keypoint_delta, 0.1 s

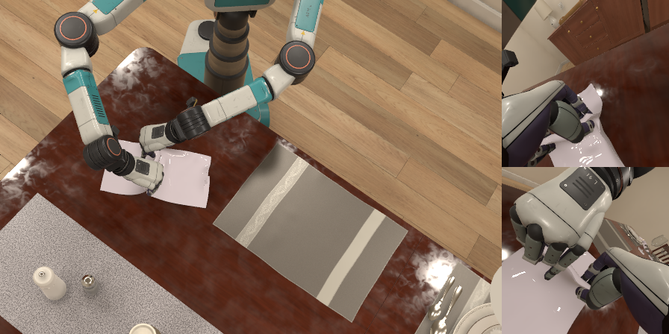R -99 1496 610, 1 100 0, 100 -1 -4, 0, tips 15 36 122, 21 52 120, 4 50 124, -13 48 120, -28 50 106. L -95 1497 716, -1 100 0, 100 1 -3, 1, tips 14 -36 122, 21 -52 120, 4 -51 123, -13 -49 120, -28 -75 108. Camera 1557, 11 91 40, 99 -12 0

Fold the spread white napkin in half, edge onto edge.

R506471500496499501487500502t501512496i500494498m501494497r500500500 L502471501491499499500499499t502490497i500505498m500504498r500500499l500500500
